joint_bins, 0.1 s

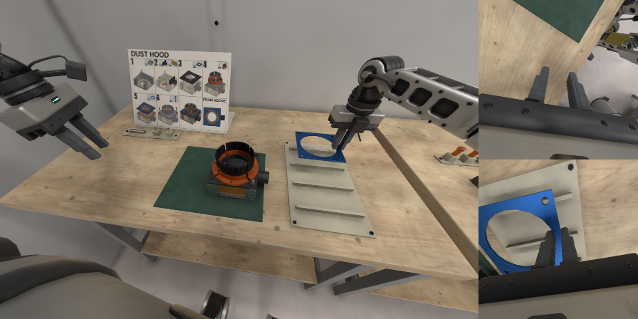R joints 87 21 -83 57 -96 94 27, 581 -158 78, 0 0 -100, 16 -99 0, 11. L joints 109 104 -86 121 -71 102 -43, 278 406 168, 9 -23 -97, -90 -44 2, 30. Torso joints 428. Base. Head 17 45. Camera 117 24 400, 67 21 -71, 30 -95 0

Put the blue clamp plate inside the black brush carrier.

130 128 130 143 130 132 143 0 126 135 123 132 139 112 148 69 128 128 128 128 128 128
